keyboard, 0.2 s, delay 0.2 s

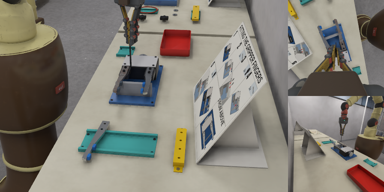R -50 486 1224, 0 100 -1, -90 1 43, 4. Base. Camera 691, -1 50 86, 100 1 0

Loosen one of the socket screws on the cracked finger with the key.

> a8 f4 w10 x4
